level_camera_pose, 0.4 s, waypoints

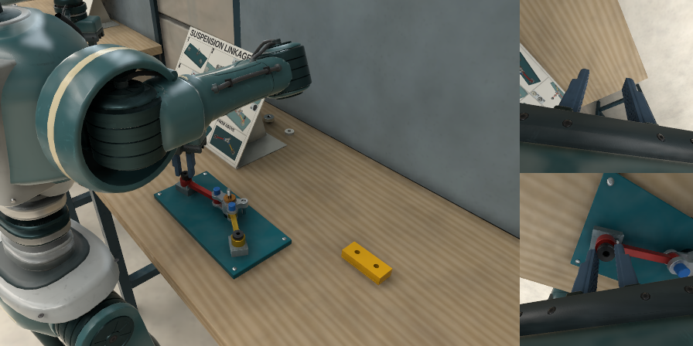R -187 614 856, 0 100 0, 98 0 -21, 23. L -432 409 1011, 0 100 0, -100 0 4, 46. Base. Camera 687, 0 59 81, 100 1 0
R453653464500600500598500479023 L392602503500600500400500504046 B500500500

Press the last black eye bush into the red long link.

R453655464500600500598499478000
